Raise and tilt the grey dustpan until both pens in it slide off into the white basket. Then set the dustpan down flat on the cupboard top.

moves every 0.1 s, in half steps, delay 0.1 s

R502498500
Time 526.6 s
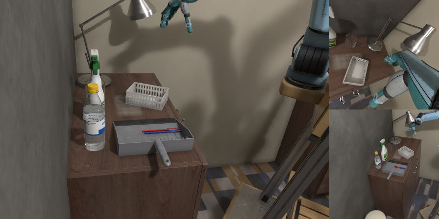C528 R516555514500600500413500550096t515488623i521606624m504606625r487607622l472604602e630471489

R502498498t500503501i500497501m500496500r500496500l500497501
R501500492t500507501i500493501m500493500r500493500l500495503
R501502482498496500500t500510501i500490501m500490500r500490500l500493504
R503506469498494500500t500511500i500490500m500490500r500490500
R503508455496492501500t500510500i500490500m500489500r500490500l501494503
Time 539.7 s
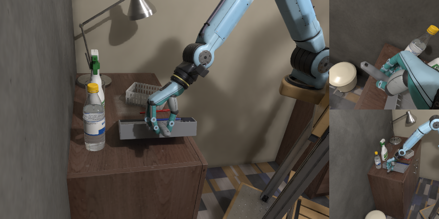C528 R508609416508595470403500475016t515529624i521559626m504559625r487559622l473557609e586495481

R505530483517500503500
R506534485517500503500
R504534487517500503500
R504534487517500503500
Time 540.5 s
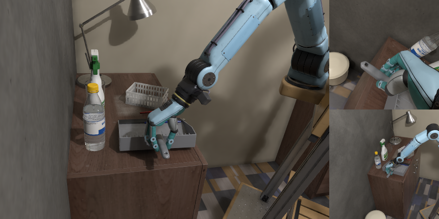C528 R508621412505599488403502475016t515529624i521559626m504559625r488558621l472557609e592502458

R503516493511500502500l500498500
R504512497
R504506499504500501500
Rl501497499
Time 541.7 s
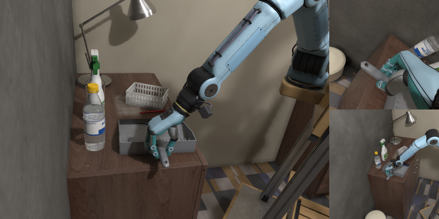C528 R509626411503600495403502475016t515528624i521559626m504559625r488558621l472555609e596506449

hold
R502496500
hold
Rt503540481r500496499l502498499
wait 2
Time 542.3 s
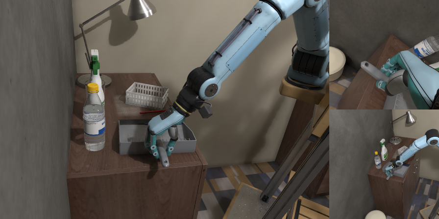C528 R509626411503600496403502475016t515528624i520559626m504559625r488558622l473555609e596506448

Rl501500500
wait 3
R502498502500500500500t501522493i500487496m500496498r500497499
Rt501500500i500499500m500499500r500499500
Rt500499500i500501500m500501500r500501500l500501500
hold
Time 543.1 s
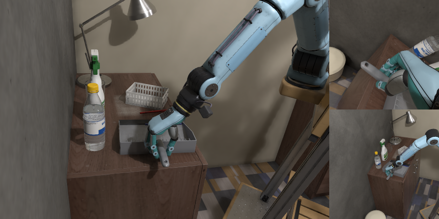C528 R509626411503600495403502475019t516526625i521560626m504560625r487558622l474555609e596506448

Rt500501500i500501500m500501500r500502500l500502500
Rt500500499m500501500r500502500l500502500
Rt500497499i499505499m500505500r500505500l500505500
Rt499495500i500510499m500508500r500510500l500508500
Rt499493500i500511499m500511500r500512500l499514501
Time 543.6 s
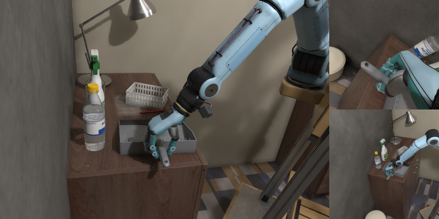C528 R509626411503600496403502475025t515524624i520564626m504564625r487563622l474560609e596506448

Rt500492500i501511500m500511500r500511500l500513501
Rt500492500i500510500m500511500r500511500l500513500
Rt500491500i500510500m500511500r500511500l500514500
Rt500495500m500507500
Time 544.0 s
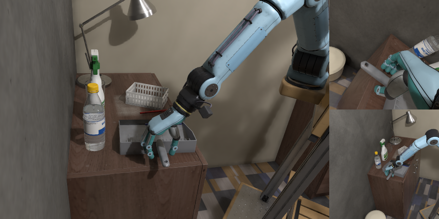C528 R509626411503600496403502475045t515516624i521577625m504576625r487576622l473575610e596506448

Ri500503500
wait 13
R502496502
R502488502
R502476502
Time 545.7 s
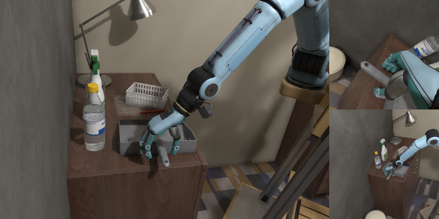C528 R509626411503600496403502475057t515511624i521583625m504583625r487584622l473585610e596506448

R502466500
R502458500
R502454500
R502456502
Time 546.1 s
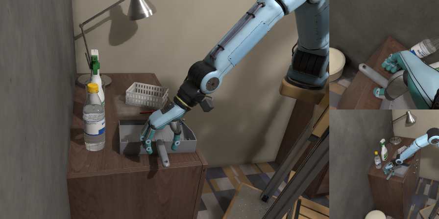C528 R509620411503600496403502475057t515511624i521583625m504583625r487584622l473585610e598504449

R502464502
R500472500
R502482500
R502490500
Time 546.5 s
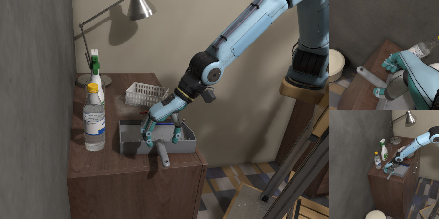C528 R509615411503600496403502475057t515511624i521583625m504583625r487584622l473585610e600501451

hold
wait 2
Rt500499500i500501500m500499500
Rt500494501i499507501m500490497r500494498l500499500
Rt500486501i497515501m501470480r501476489l502482499
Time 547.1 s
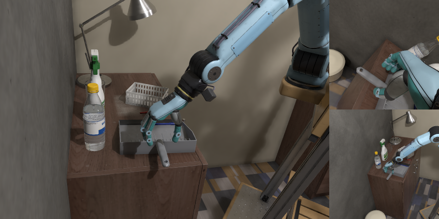C528 R509614411503600496403502475058t515510624i521584625m504582625r487583622l473585610e600500451

Rt500481500i495518499m502465461r502459466l505462485
Rt500484498i495514497m502475459r502466451l506457460
Ri497507498r502484459l504474457
Rr501498479l500494469
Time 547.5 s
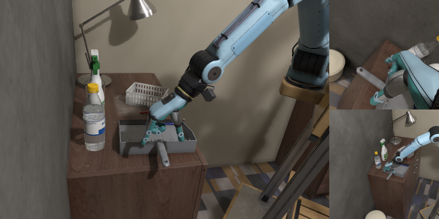C528 R509614411503600496403502475069t515490624i515604624m506544583r489540578l479539582e601500451

Rm500500494l500501487
Rl500501496
Rm500500497l501500498
hold
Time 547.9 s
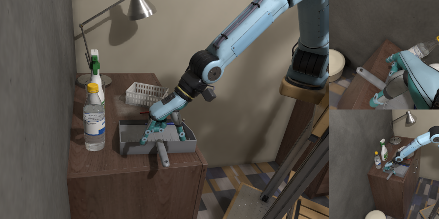C528 R509614411503600496403502475071t515488623i515605624m506544574r490540566l479539560e600500451

hold
R501496504500498500500t500505502i500493502
R501496506t500509501i500490501
R500496510500494500500t500512501i500488501
R498494514500492500500t500511500i500490497
R495492521500488500500t500508500i500490492
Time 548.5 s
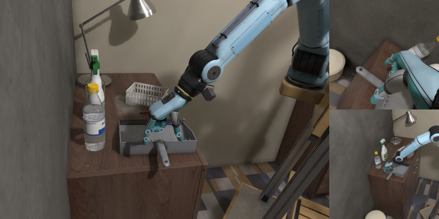C528 R509614411503600496404502473059t515495624i515595625m506544574r490540566l479538560e600500453

R496490525500486502500i500490487
R495490531500482502500t500500497i501491485
R494488535500478500500t500504494i501491491
R491486544498476500500t500508487i501491496
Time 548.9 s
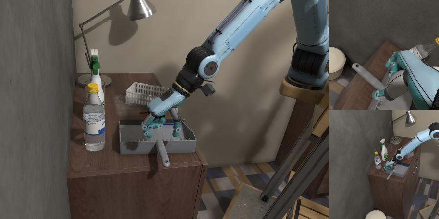C528 R508613415503600497406502466043t515504624i515580612m506544574r490540566l479538560e596498460

R488486551498472500500t501511484i501490499
R487486559498470502500t501510488i501495500
R486486563500468502500t501510494i501495500
R485486569500466500500t501510498i500495500
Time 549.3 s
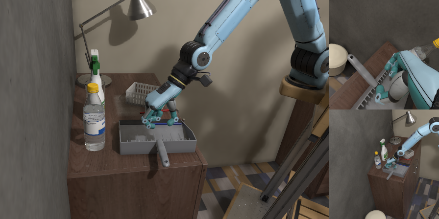C528 R506612422503600497411501454027t516515610i517570608m506544574r490540566l479538560e587495477

R484486576500464500500t501510499i500496500
R481488584498462500500t500502499i501495498m500500499r500500499l500501499
R479488586498460502500t500497500i500499500m500500501e448538670
R480492590498458500500t500499500m500500501e452550670
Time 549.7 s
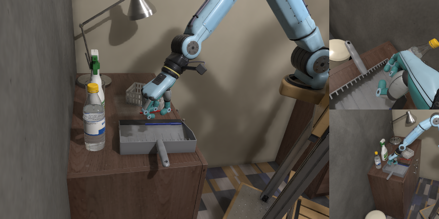C528 R503610436503600498425501434012t517527606i518564607m506543574r490540566l479539560e579496500

R478492593498456500500t501503501
R480494592498456500500r500500501
R481496594498456502500t500502499i500498499m500500499
R483500594498456502500t501509496i502491496m500500497r500500498l500500499
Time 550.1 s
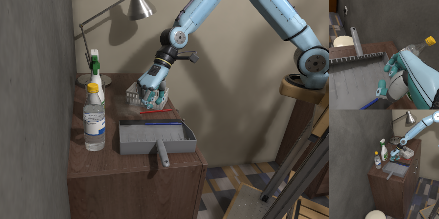C528 R500609449503600499441501419012t517526607i518564608m506543575r490540566l479539559e573505527

R482504592498456500500t500502500i500501500m500501500r499500500l500500501
R484508588498456500500m500500501r500500501
R485512581500456500500i499505502r500500501
R488516575500458502500
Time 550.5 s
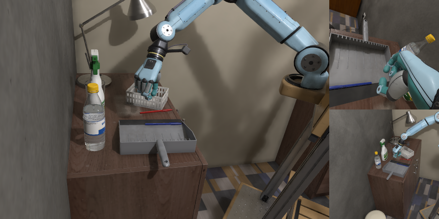C528 R497609465502600499464500407006t518532605i518561607m506544573r490540565l478539559e570517547

R489518569500458502500
R489520560500460500500
R490522554500462500500
R491524546500462500500
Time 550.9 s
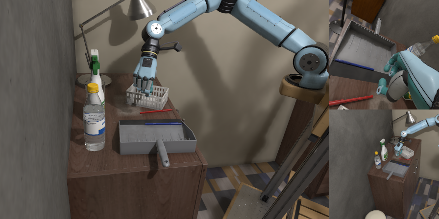C528 R494612479501600499491499400009t517530607i518564608m506543574r490540566l478539560e568529556

R492526540500464500500
R495528531500468500500
R498526525500470502500
R499526518502472502500
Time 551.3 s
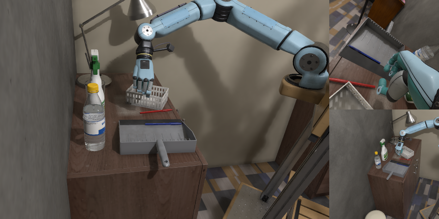C528 R493617486501600499513499401009t517530607i518564608m506543574r490540566l478539560e565538558

R500524514502474502500
R499522508500478500500
R501520506500482500500
R501516504500486500500
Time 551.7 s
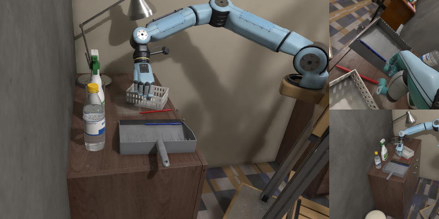C528 R492622489500600499528499404009t517530607i518564608m506543574r490540566l478539560e562544557

R502512502500488502500
R502508500500490500500
R500504500
hold
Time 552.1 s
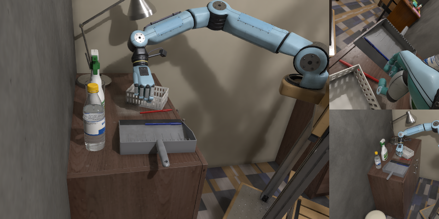C528 R492624489500600499535499406009t517530607i518564608m506543574r490540566l478539560e561547556

R502500500
hold
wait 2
R500498500
R500502498502500500500
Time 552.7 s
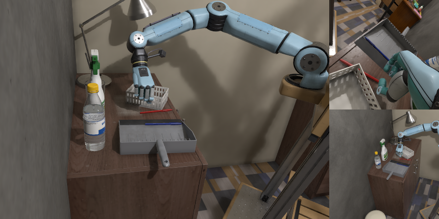C528 R492625489500600499536499407009t517530607i518564608m506543574r490540566l478539560e560548556

R497506496502500498500
R495512495503500495500
R495516495503500493500
R495520495503500493500
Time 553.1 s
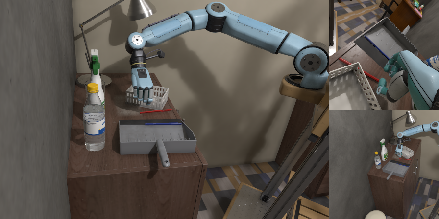C528 R491627489502600500536500407009t517530607i518564608m506543574r490540566l478539560e559549554

R495526495503500491500
R495528497505500491500
R495530495505500491500
R497530494505500491500
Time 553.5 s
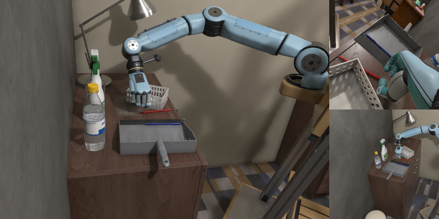C528 R491631489506600502536499407009t517530607i518564608m506543574r490540566l478539560e557553550

R500530498503500491500
R500526498503500493500
R500522500
R500514500502500498500
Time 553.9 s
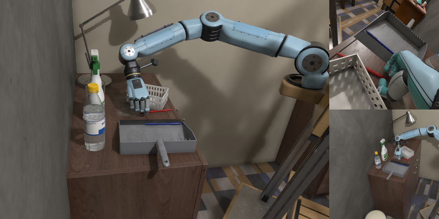C528 R490637488512599504536499407009t517530607i518564608m506543574r490540566l478539560e554557547

hold
hold
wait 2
R502500498
hold
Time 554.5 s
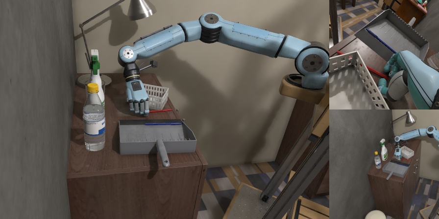C528 R490638488513599505536500407009t517530607i518564608m506543574r490540566l478539560e554559546

R502502500
hold
R502502500
hold
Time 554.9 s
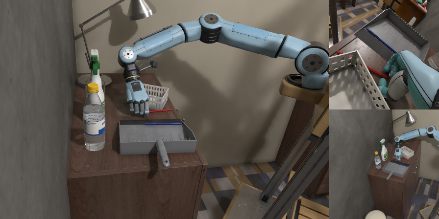C528 R490639488513599505536500407009t517530607i518564608m506543574r490540566l478539560e554559546

R502502500
hold
hold
hold
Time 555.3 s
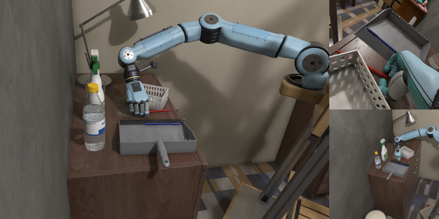C528 R490639488513599505536500407009t517530606i518564608m506543574r490540566l478539560e554559546

Rt500502500i500498500
Rt500505500i500495500
hold
Ri501495500
Ri501495500
R502500500t500501500i501495500
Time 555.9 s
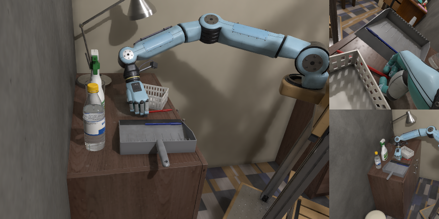C528 R490639488513599505536500407002t517534607i518559608m506543574r490540566l478539560e554559546

Rt500502500i500495500
R504502499t500503500i500495500
Rt500500499i500499499l500500499
R502502500t501502498i501497498m500500497r500500497l501500498
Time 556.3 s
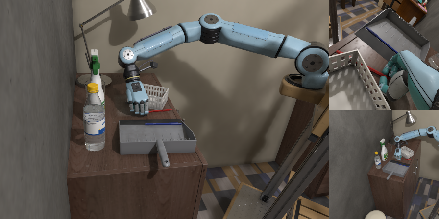C528 R490639488513599504536500407000t517535607i519555608m506543574r490540566l478539560e554559546

R502500500l501500497
Rt501504499i501496499m500500497r500500497
Rm500500497r500500497l500500497
R502500502
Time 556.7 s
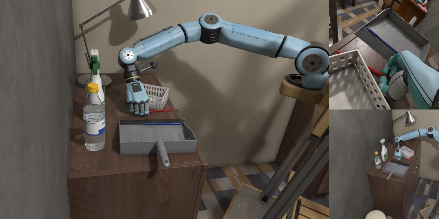C528 R490639488513599504536500407000t518535606i519554607m506543572r490540564l479539558e554559546

Ri500496498m500500497r500500497l500500498
Rm500500497r500500497l501501498
hold
R502500500m500500497r500501498l500501498
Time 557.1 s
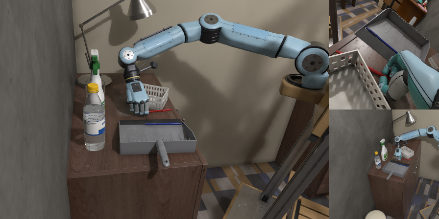C528 R490639488513599504536500407000t518536606i519554608m507543568r490540560l479540554e554559546

hold
hold
Rt500503499m500501499r500502499
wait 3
R502490500
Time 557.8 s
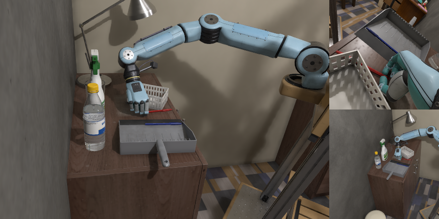C528 R490639488513599504536500407000t518536606i519554608m507544564r490542557l478541552e554559546

R502484500
R504476497
R505474493t500504498i501496498
R504474489
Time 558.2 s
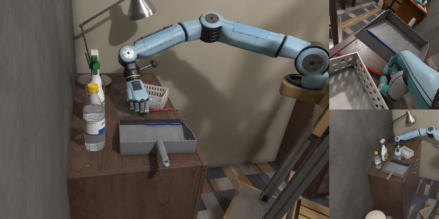C528 R490637488513599505536500407000t518536606i519553608m507544564r490542557l478541552e554558546

R504474489
R504474487
R504476489
R503482491
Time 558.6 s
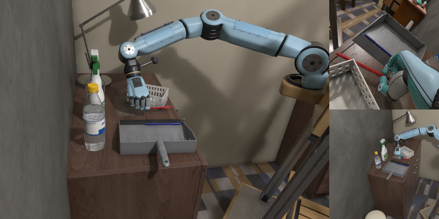C528 R491634486513599505536500407000t518536606i519553608m507544564r490542557l478541552e554555545

hold
hold
R502496500
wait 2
R502498498
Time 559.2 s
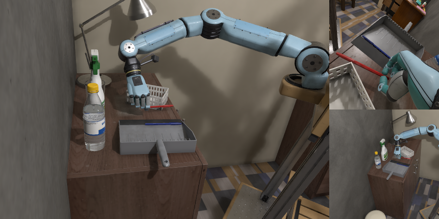C528 R491632485513599504536500407000t518536606i519553608m507544564r490542557l478541552e554554545

R501498496
R503496491
R504494485500502500500
R505492479500504500500
R506492473500504500500
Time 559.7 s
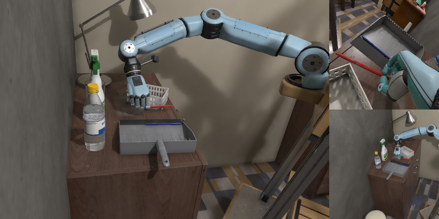C528 R491631484513599504536500407000t518536606i519553608m507544564r490542557l478541552e554554545

R507492466500504500500
R508490462500506500500
R511490456500506500500
R512490449500508500500
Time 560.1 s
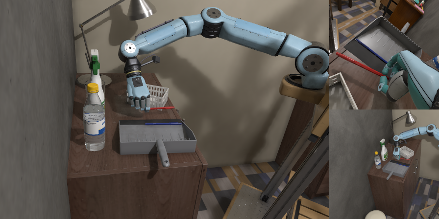C528 R492630479513599504534500406000t518536606i519553608m507544564r490542557l478541552e554552543

R513492443500508500500
R513494441500508500500
R515496441500508500500
R515498441500508500500
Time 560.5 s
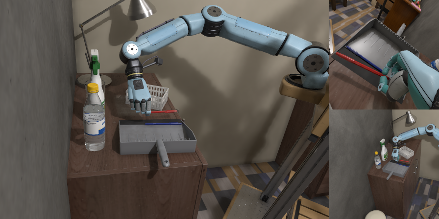C528 R493629471513599504530500405000t518536606i519553608m507544564r490542557l478541552e553550540

R517502445500508500500
R516506449498508502500
R515510453498508502500
R512514460498508500500
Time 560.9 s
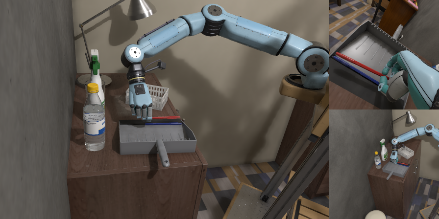C528 R495630460514599503525500403000t518536606i519553608m507544564r490542557l478541552e552549536

R511518466500506500500
R508522474500506500500
R507522481500506500500
R506522487
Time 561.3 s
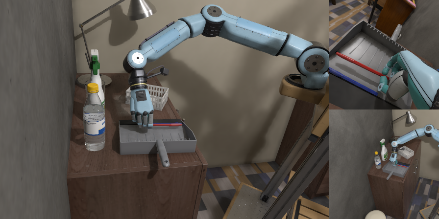C528 R497633454514599502521500402000t518536606i519553608m507544564r490542557l478541552e552550534

R505520491500504500500
R503518493500504502500
R504512497
R502508498
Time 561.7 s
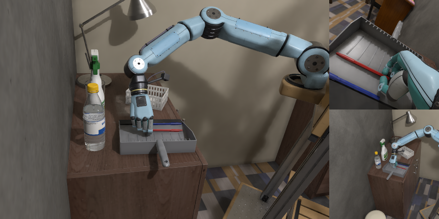C528 R497637452514599502518500402000t518536606i519553608m507544564r490542557l478541552e551552533

R502504500
hold
hold
R502498500t500502500i500498499
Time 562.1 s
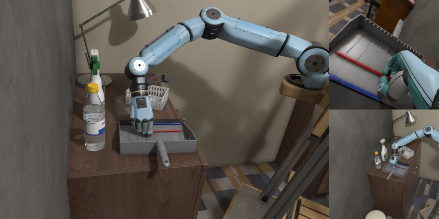C528 R497638452513599502517500402000t518536606i519553608m507544564r490542557l478541552e551552533

R502494500t500500501i500500501
Rt500499500i500501500
hold
Rt500499499i500501499
